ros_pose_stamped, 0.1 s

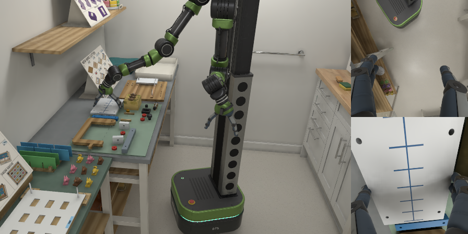R 665 -155 27, -4 2 -100, -95 31 4, 126, tips 0 -86 138, 12 86 139, -12 86 139. L 137 487 168, 0 -6 -100, -78 62 -4, 126, tips 0 75 145, 12 -74 147, -12 -74 147. Base. Camera 677 1798 949, -20 -86 -46, -98 22 3
right_pose: {position: {x: 0.6655, y: -0.1553, z: 0.0267}, orientation: {x: 0.588, y: -0.809, z: -0.019, w: 0.011}}
right_gripper: {position: 0.1261}
right_thumb: {thumb_x: 0.0000, thumb_y: -0.0861, thumb_z: 0.1382}
right_index: {index_x: 0.0115, index_y: 0.0860, index_z: 0.1394}
right_middle: {middle_x: -0.0115, middle_y: 0.0860, middle_z: 0.1394}
left_pose: {position: {x: 0.1368, y: 0.4874, z: 0.1675}, orientation: {x: 0.434, y: -0.900, z: 0.027, w: 0.014}}
left_gripper: {position: 0.1261}
left_thumb: {thumb_x: 0.0000, thumb_y: 0.0752, thumb_z: 0.1454}
left_index: {index_x: 0.0115, index_y: -0.0741, index_z: 0.1465}
left_middle: {middle_x: -0.0115, middle_y: -0.0741, middle_z: 0.1465}
base: {forward: 0.0000, left: 0.0000, turn_left: 0.000}

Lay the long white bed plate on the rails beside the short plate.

right_pose: {position: {x: 0.6645, y: -0.1554, z: 0.0246}, orientation: {x: 0.587, y: -0.809, z: -0.020, w: 0.012}}
right_thumb: {thumb_x: 0.0000, thumb_y: -0.0441, thumb_z: 0.1492}
right_index: {index_x: 0.0115, index_y: 0.0525, index_z: 0.1500}
right_middle: {middle_x: -0.0115, middle_y: 0.0540, middle_z: 0.1494}
left_pose: {position: {x: 0.1370, y: 0.4873, z: 0.1677}, orientation: {x: 0.434, y: -0.900, z: 0.027, w: 0.014}}
